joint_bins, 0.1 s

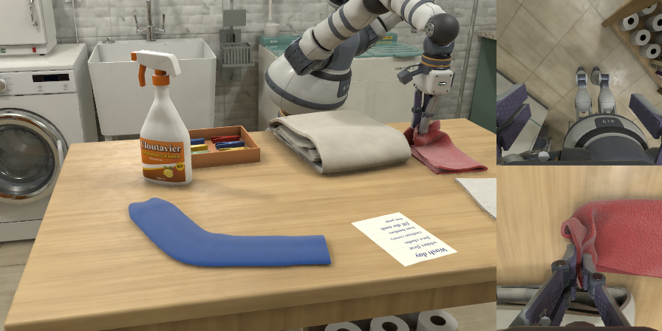R joints 155 2 -42 68 30 -81 -88, 461 -397 909, -9 7 -99, 73 -68 -11, 5. L joints 156 31 97 103 -45 -108 82, 287 102 1061, 0 0 -100, 0 -100 0, 120. Torso joints 379. Camera 773 -1603 1296, -52 76 -39, 83 56 0

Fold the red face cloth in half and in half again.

120 136 129 108 127 120 132 2 128 128 128 128 128 128 128 255 128
